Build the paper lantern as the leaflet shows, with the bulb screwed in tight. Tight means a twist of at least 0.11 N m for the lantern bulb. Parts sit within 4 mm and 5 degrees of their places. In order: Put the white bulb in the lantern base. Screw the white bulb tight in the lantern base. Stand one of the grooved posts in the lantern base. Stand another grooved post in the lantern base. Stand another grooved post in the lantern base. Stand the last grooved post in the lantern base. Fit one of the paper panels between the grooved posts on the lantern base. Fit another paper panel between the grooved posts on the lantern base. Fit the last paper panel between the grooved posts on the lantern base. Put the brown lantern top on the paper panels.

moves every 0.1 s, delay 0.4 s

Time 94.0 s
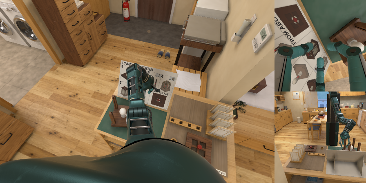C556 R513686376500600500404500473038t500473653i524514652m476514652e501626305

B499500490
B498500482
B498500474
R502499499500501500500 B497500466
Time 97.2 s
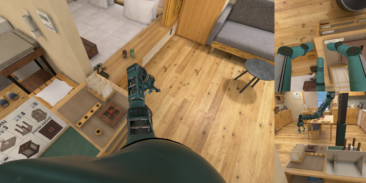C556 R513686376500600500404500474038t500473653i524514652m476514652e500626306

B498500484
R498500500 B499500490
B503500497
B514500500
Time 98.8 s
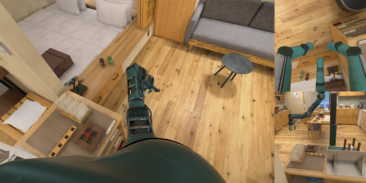C556 R513686375500600499404500474038t500473653i524514652m476514652e500625303

B503500530
R500502503 B504500540
B505501548
R499500500500499500500 B505501556
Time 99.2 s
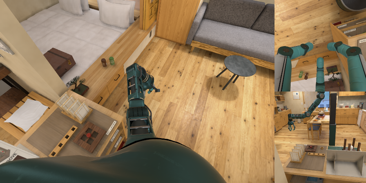C556 R513685376500600500404500474038t500473653i524514652m476514652e502625306

B506501562
R498499498 B506501568
B506501572
B507501577
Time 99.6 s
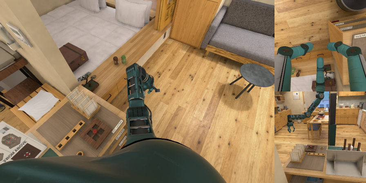C556 R512686376500600500404500473038t500473653i524514652m476514652e502625305

B508501580
R500500501 B508501583
B507501584
B507501584
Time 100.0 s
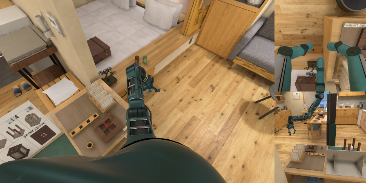C556 R512686376500600500404500473038t500473653i524514652m476514652e503626305

B508501583
B508501581
B507501579
B507501575
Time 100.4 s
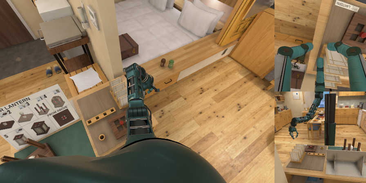C556 R512686376500600500404500473038t500473653i524514652m476514652e503625305

B506501570
B506501564
R500500499 B505501558
B505501551
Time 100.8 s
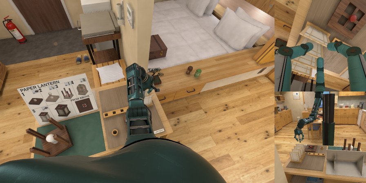C556 R512686376500600500404500473038t500473653i524514652m476514652e503625305

B504501543
B503501535
R501500500 B502501527
B501501519
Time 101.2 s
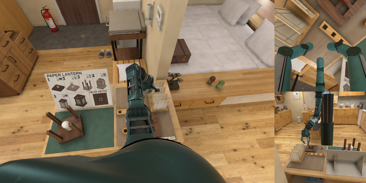C556 R512686376500600500404500473038t500473653i524514652m476514652e502625305

R501499499 B500501509
R502499499
hold
hold
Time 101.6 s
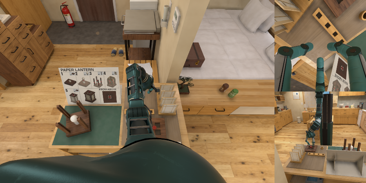C556 R512686376500600500404500473038t500473653i524514652m476514652e501626305

hold
hold
R509497497500499500500t500504500i497498500m503498500 B500500500
R521494494500498499500t500505500m504498500
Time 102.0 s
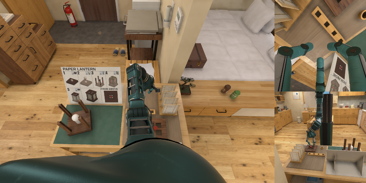C556 R513686376500600500404500473038t500473653i524514652m476514652e501626305

R537496488499498498500t500505500i496498500m504498500
R551500484498497497500t500504500i496498500m504498500
R559504481498496495500t500502499i498499499m502499499
R560507480498494493500t500505498i495497498m506497498
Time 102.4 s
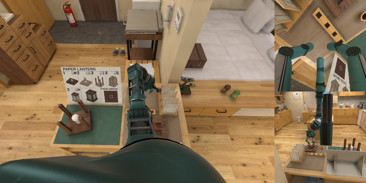C556 R516685375500600500404500472035t500475653i522513652m477513652e502626304

R558512480496491488500t500501500i499500500m501500500
R554516482495490484500t500503499i496498499m504498499
R538522488495491486500t500502499m503498499
R521528494496493490500t500498501i501501501m499501501
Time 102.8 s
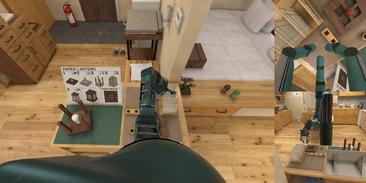C556 R537685368506600498406505467025t500480652i518511652m481511652e509631299

R508527499498496495500
R502523501500498498500
R500513501
R499505500
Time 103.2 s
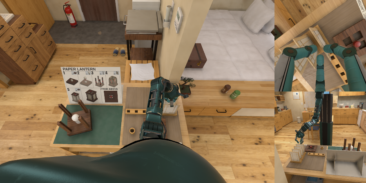C556 R557693362524597493413518454018t500483651i515509651m485509651e515634294

hold
hold
R499500499t500503500i498499500m502499500
Rt500505500i496498500m504498500
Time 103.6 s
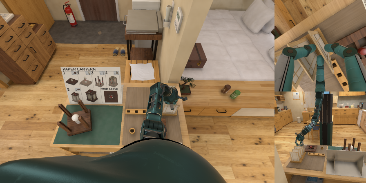C556 R558701362527596492415520452024t500480653i517510652m483510652e515633295

Rt500505500
R500499500t500505500i496498500m504498500
Rt500505500i496498500m504498500
Rt500505500i496498500m504498500
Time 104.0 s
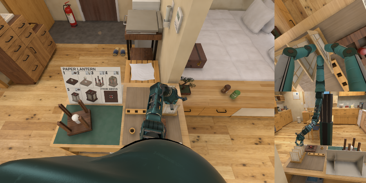C556 R558701362527596493415521452022t500481653i517510652m483510652e515634295

Rt500505500i496498500m504497500
Rt500501500i499500500m504497500
Rm505497500
R500499500m505497500
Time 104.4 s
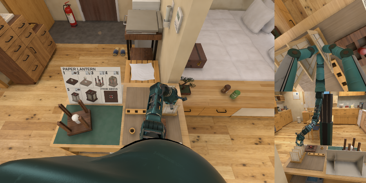C556 R558701362527596493415521452010t500488653i512507652m488507653e515634294

R500492500t500503499i497498499m502499499
R500485500t500506497i492495496m506496495
R500482500t500509495i487493493m510494492
R500483500t500510495i486492492m512493492
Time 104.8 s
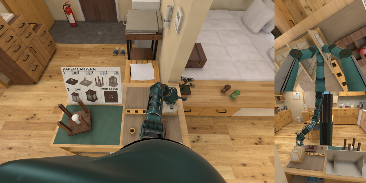C556 R558701362527596493415521452006t500490653i512507653m492505653e515634294

R500489500
R500496500t500508496
hold
hold
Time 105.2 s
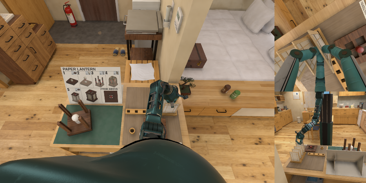C556 R558695362527596493415521452002t500492651i511506653m494504652e515635293

R490496501499503501500
R478492503498507501500
R462490505499514502500
R449490506500521503500
R441491505502524505500
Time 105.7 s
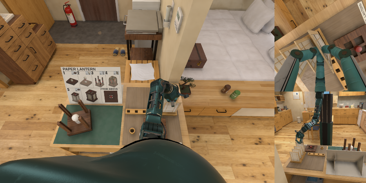C556 R558693362527596493415521452001t500493652i511506652m494503652e515635293

R438491503503525507500
R438492501503524510500
R439492501502522512500
R439494502501520514500
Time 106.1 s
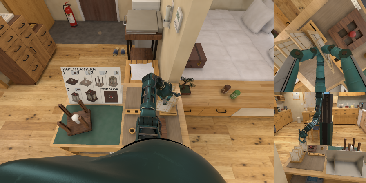C556 R543689363522597487407518469001t500493652i511506652m494503652e509631300

R438495503501518516500
R437496503500516518500
R437497503499516518500
R437498502499517517500
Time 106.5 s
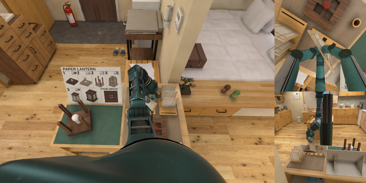C556 R517686364506599487400506503001t500493651i511506652m494503652e501625306

R438499502499519516500
R437499501498522515500
R436499500498525512500
R436498499497530508500
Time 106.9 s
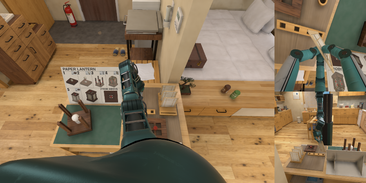C556 R493684365483598489404486524001t500493651i511506652m494503652e495619311

R436497496496535504500
R437492492494542500500
R439488487490547496500
R445483482486548494500
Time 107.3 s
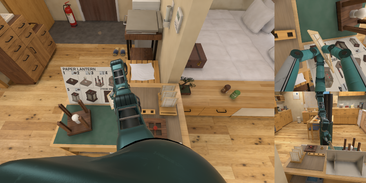C556 R462684365459591497423467555001t500493651i511506652m494503652e489614314

R451477480484547493500
R457470475482546494500
R460463470482543497500
R464460465484536499500
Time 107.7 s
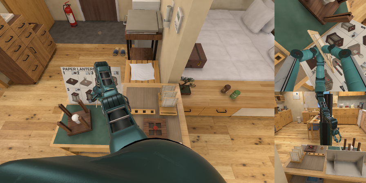C556 R436681362463592513466474590001t500493651i511506652m494503651e478612311

R468458464487530502500
R471459462491524504500
R473462461493520507500
R478472464494515509500
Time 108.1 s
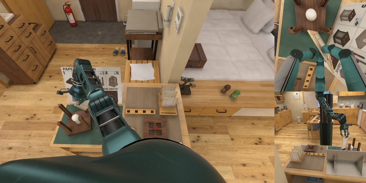C556 R418669352480598508529498596001t500493651i511506652m494503651e469611307

R484484470495512510500
R491500483497507507500
R497511494499503503500
R500510500
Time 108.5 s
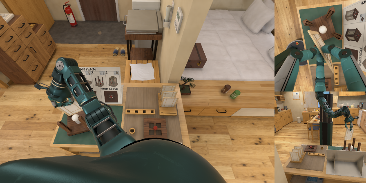C556 R405652336478598502562512578001t500493651i511506652m494503651e467619299

hold
hold
hold
R499503499
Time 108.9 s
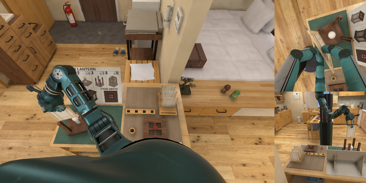C556 R400650328469595500568522570001t500493651i511506652m494503651e468625293

R499505499
R500504499
R500502500
R500502500
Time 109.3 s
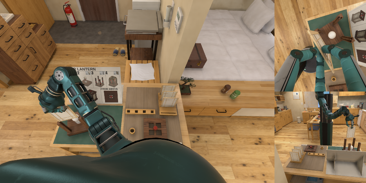C556 R400651328469595500569522570001t500493651i511506652m494503651e469626292

R500504500
R500506500
R500506500
R500504500
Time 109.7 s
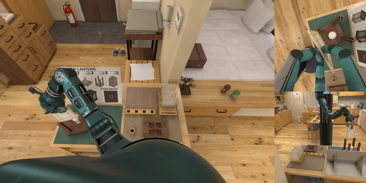C556 R400653327469595500568522570001t500493651i511506652m494503651e469626292

hold
hold
hold
R501505499
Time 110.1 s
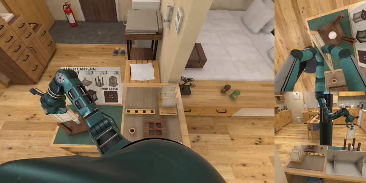C556 R400655327469595500568522570001t500493651i511506652m494503651e469627292

R502510499
R501515500
R500518501
R500525501
R500532501
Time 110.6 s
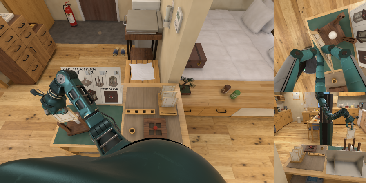C556 R400657327469595500568522570001t500493651i511506652m494503651e470627291

R500537500
R500538499
R500537500
R500537500
